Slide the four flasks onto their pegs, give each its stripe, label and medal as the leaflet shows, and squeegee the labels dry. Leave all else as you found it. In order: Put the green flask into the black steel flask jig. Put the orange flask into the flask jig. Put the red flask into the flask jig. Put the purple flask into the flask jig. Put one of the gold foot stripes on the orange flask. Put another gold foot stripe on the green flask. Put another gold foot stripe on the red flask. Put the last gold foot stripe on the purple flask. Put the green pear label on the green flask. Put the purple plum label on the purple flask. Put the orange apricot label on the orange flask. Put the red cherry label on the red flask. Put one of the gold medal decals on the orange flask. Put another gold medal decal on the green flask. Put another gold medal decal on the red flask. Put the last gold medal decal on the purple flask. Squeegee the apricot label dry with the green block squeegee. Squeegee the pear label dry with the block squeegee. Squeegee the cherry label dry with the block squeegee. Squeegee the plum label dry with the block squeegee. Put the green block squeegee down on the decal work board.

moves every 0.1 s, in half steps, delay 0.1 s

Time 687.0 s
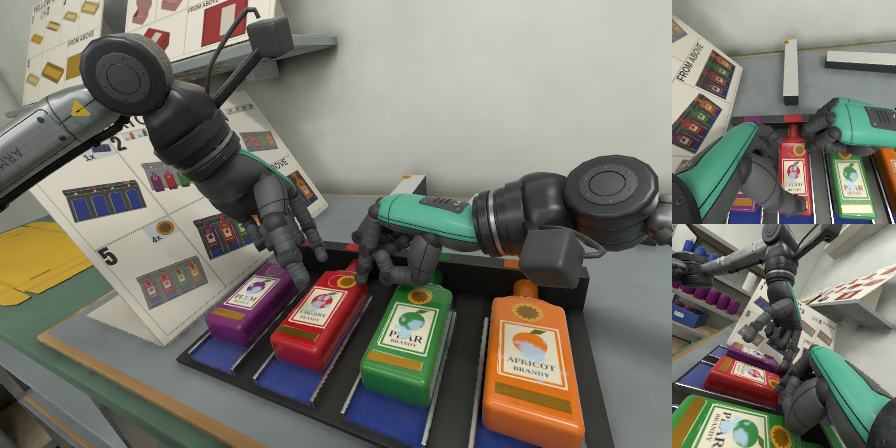C525 R501553325441578520440441554000t521544580i517547624m506544575r490540567l478539560e598531240 L487545322535587465492465407058t515503624i515403625m506456574r490460566l479461560e394528289 E529507

R492498502
R492498502i499503501
R494500502
R496500502i500502501
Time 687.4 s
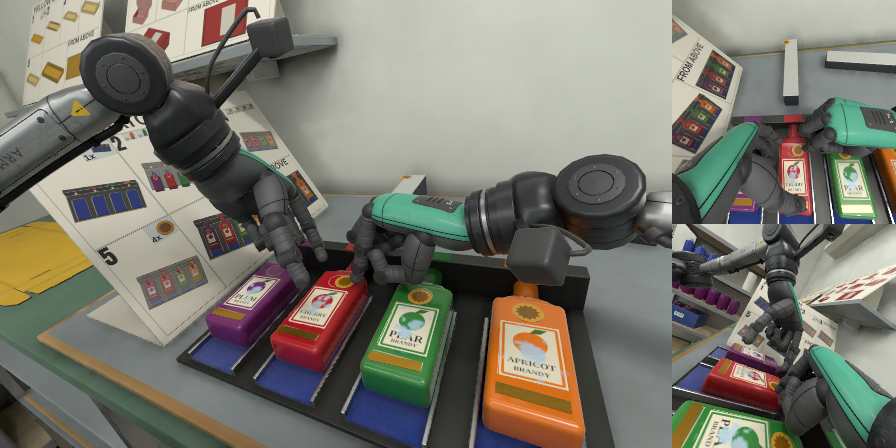C525 R499553326441578520440441554000t521544580i517547624m506544575r490540567l478539560e597530241 L487545322535587465492465407058t515503624i515403625m506456574r490460566l479461560e394528289 E529507

hold
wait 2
R498500500
R496500500
R494500500
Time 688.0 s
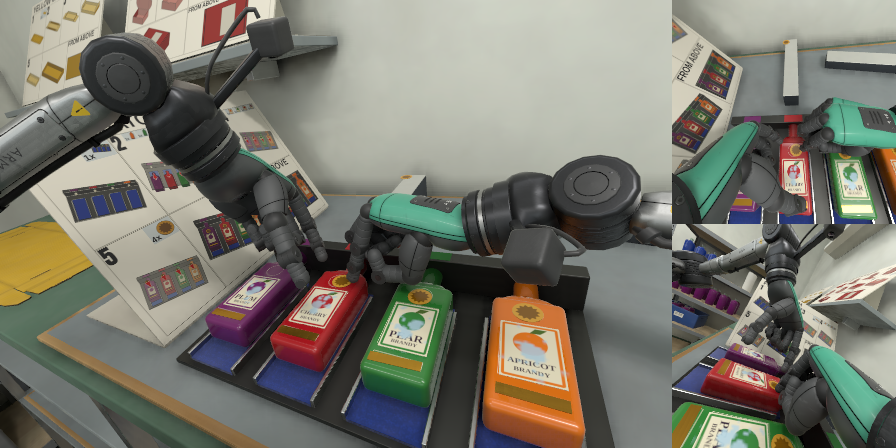C525 R499553326441578520440441554000t521544580i517548625m506544575r490540567l478539560e597530241 L487545322535587465492465407058t515503624i515403625m506456574r490460566l479461560e394528289 E529507

R494498500
R494500500
R496500500
hold
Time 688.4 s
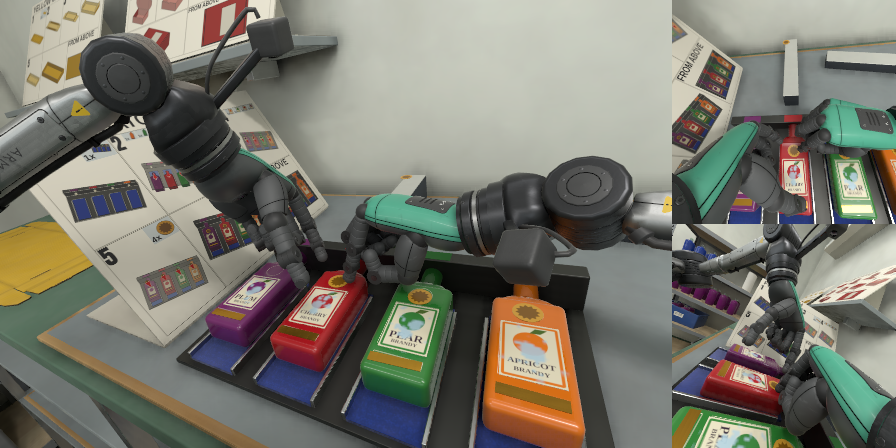C525 R498553326441578520440441554000t521544580i517548625m506544575r490540567l478539560e596530242 L487545322535587465492465407058t515503624i515403625m506456574r490460566l479461560e394528289 E529507

hold
R500496500i500499500
R500494500
R496492500
R492490500
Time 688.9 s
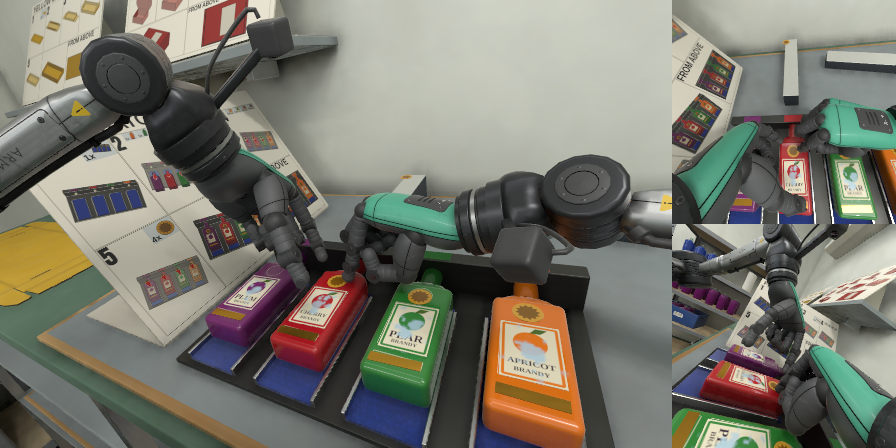C525 R497553326441578520440441554000t521544580i518547624m506544575r490540567l478539560e596530242 L487545322535587465492465407058t515503624i515403625m506456574r490460566l479461560e394528289 E529507

R488494501
R486498503
R488502503
R492504502
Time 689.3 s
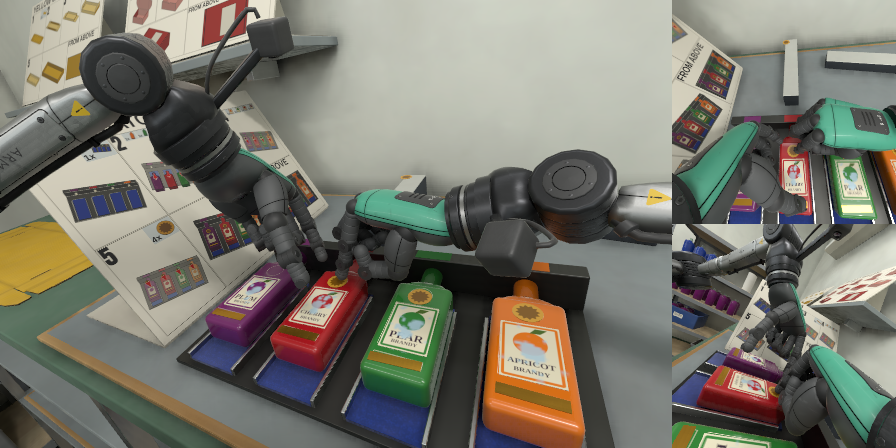C525 R495552327441578520440441554000t521544580i518546624m506544575r490540567l478539560e595528243 L487545322535587465492465407058t515503624i515403625m506456574r490460566l479461560e394528289 E529507

R496506500
R498506500
R498506498
R500506498
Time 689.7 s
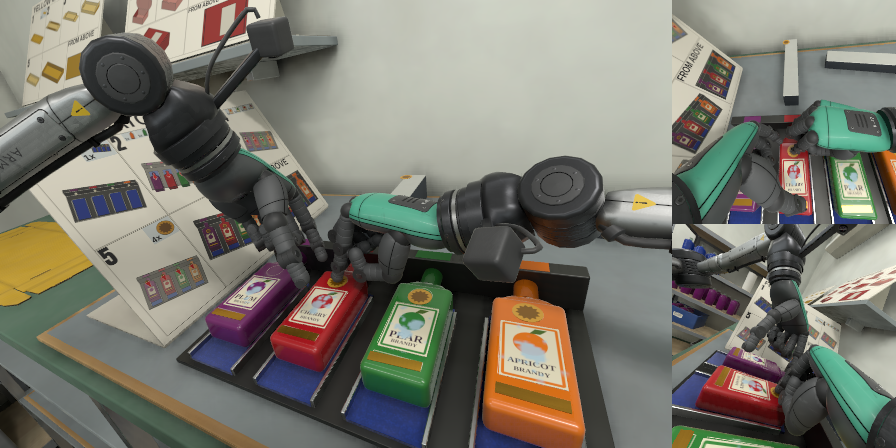C525 R494553327441578520440441553000t521544580i518546624m506544575r490540567l478539560e594529244 L487545322535587465492465407058t515503624i515403625m506456574r490460566l479461560e394528289 E529507

R500508500i499502501
R500508500
R500510500
R500512502
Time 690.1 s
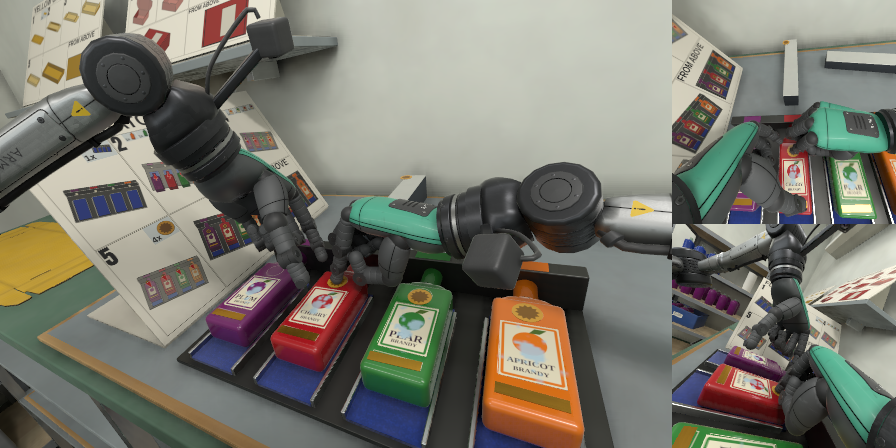C525 R494554327441578520440441553000t521544580i517548625m506544575r490540567l478539560e594529244 L487545323535587465492466406058t515503624i515403625m506456574r490460566l479461560e394528289 E529507

Ri500499500
hold
hold
hold
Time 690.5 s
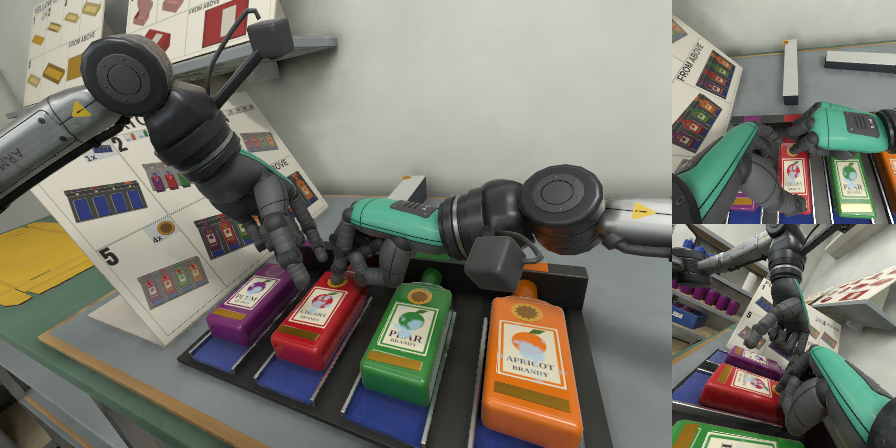C525 R494554327441578521440440553000t521544580i517549625m506544575r490540567l478539560e594530244 L487545323535587465492466407058t515503624i515403625m506456574r490460566l479461560e394528289 E529507

Ri500499500
hold
Ri500498499
hold
R498510502 L500498502t500495500i500505500
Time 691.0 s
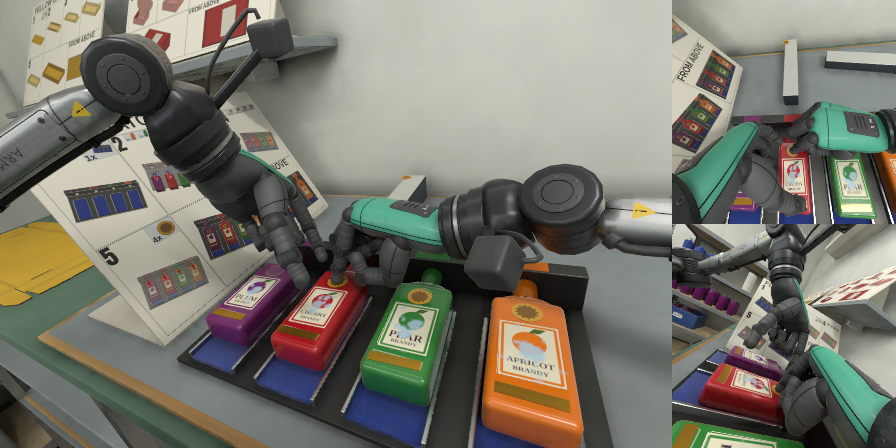C525 R494554327441578521440440553000t521544580i517549625m506544575r490540567l478539560e594530244 L487545323535587465492466406058t515503624i515403625m506456574r490460566l479461560e394528289 E529507

R500496502i500499500 L502486508498496498500t500490500i500510500
R504484500i500500501 L503474518496492496500t500486500i500514500
R518474493i500499500 L507472530494486492500t500487500i500514500e512482507
R535474484 L512476541494482490500t500488500i500513500
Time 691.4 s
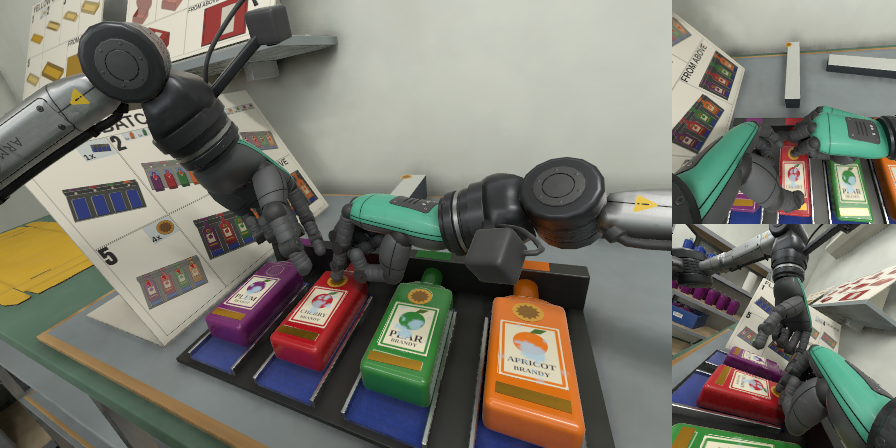C525 R494552327441578520440441554000t521544580i517549625m506544575r490540567l478539560e594528244 L487542324537586464494464407044t515494624i515413625m506456574r490460566l479461560e395527289 E529507

R547480476 L516486551493478488500t500489500i500512500
R551484472 L521496561491476488500t500490500i500512500
R551492472 L523504565491476486500t500492500i500511500
R547494474 L525506565491474486500t500491500i500504500
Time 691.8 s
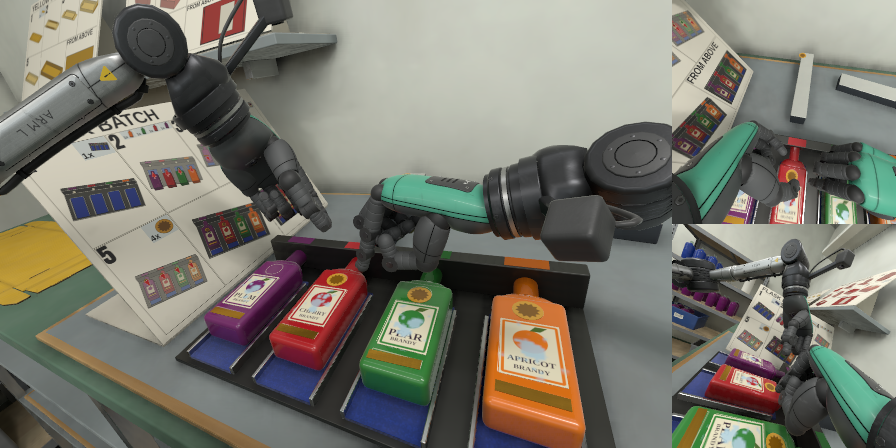C525 R503548322441578521440441554000t521544580i517548625m506544575r490540567l478539560e601527236 L492538335549580466505458409022t515480624i515429625m506456574r490460566l479461560e399523292 E529507

R541496476 L525506563491474486500t500498500i500504500
R535498480 L525504563493474484500t500497500
R529500483 L523502563493474484500i500501500e525490517
R521500487 L521502565491474486500t501491498i501508498m500500498r500499498l500500499e529488517
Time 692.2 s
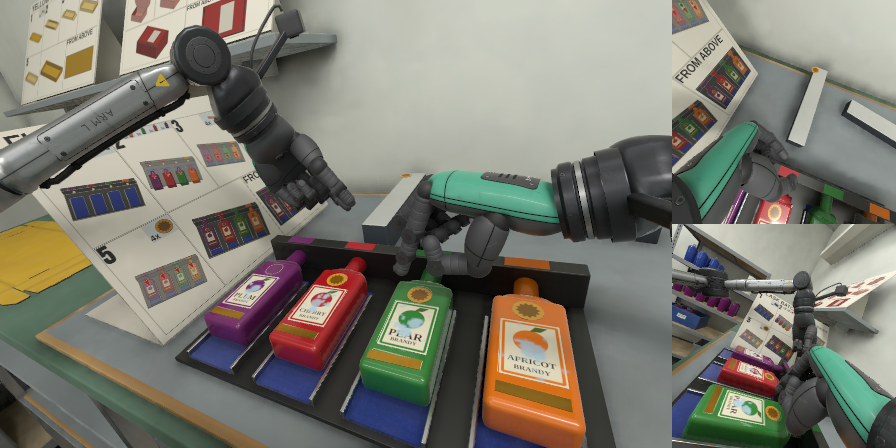C525 R512547316441578521440441553000t521544580i517548625m506544575r490540567l478539560e607528229 L498539349564571470517450415013t515474624i516435625m506456574r490460566l479461560e405522297 E529507

R510500492 L521502565491472486500t499500500i499500500m499500500r499500500l500499500e531492519
L523504565491472486500t500495499i500506499m500500499r500500499l500500499e533498522
Re500506500 L523500565491474484500t499502501i499497501m500500501r500500501l500500501e535494520
R500500500 L521502565491474484500t500498500i500502500l500501500
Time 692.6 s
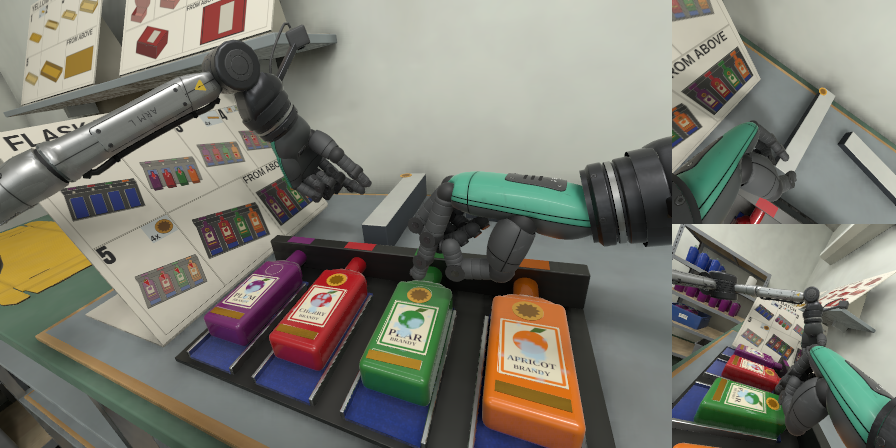C525 R515547314441578520440441554000t521544580i517548625m506544575r490540567l478539560e608529226 L504539364576562479527441424008t515470624i516438625m506456573r490460565l479461559e412521301 E529507

L523502567491474486500t500502501i500496501l500500501
L527500565491474486500
L527502563493474486500
L523504563493474486500i499499500
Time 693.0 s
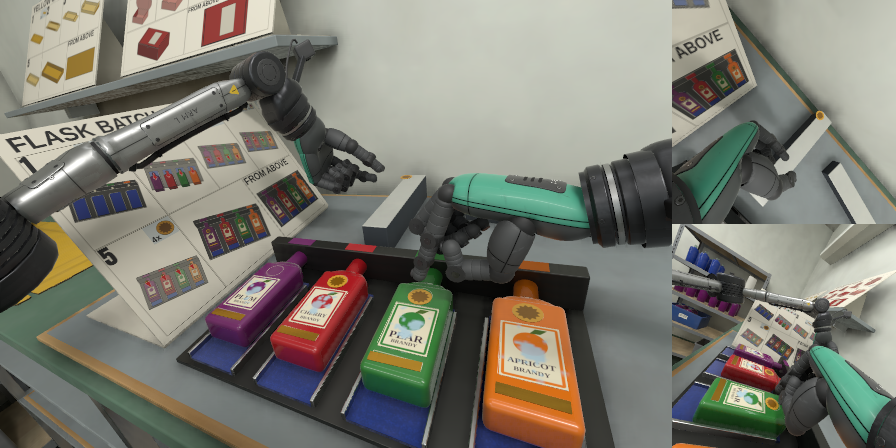C525 R515547315441578520440441554000t521544580i517548625m506544575r490540567l478539560e608530226 L511540378585552489533432435009t515470624i516437625m506456574r490460566l479461560e422520306 E529507

L523506561491472486500
L523510559491472486500
L519518555491474486500
L514528551491474486500
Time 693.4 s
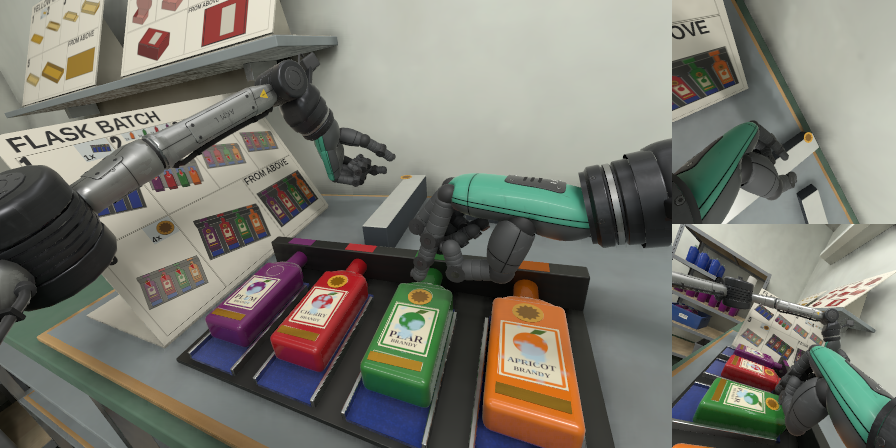C525 R515547315441578520440441554000t521544580i517548625m506544575r490540567l478539560e608530226 L517541392591542503537424447010t515471625i515436625m506456574r490460566l479461560e434521309 E529507

L508534542493476486500
L504534534495478488500
L503530528494482490500
L503526524494484492500
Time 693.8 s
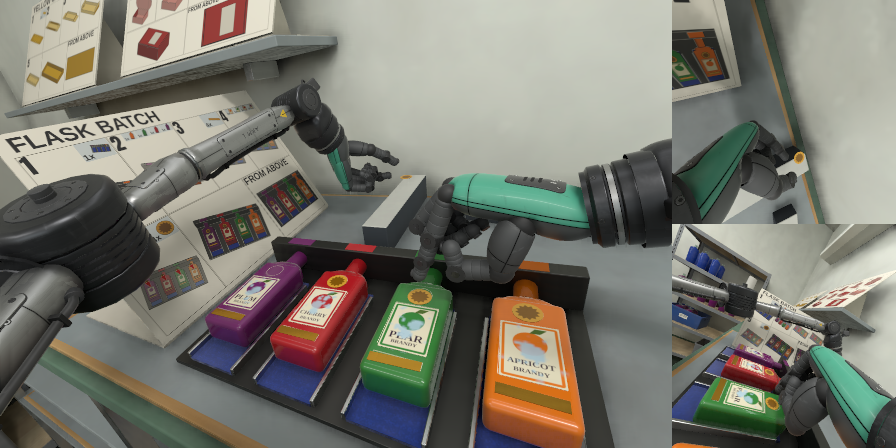C525 R515547315441578520440441554000t521544580i517548625m506544575r490540567l478539560e608530226 L519547402593534517538417460010t515471625i515436625m506456574r490460566l479461560e441525311 E529507

L503522518496488494500
L503518514496490494500
L500508508
hold
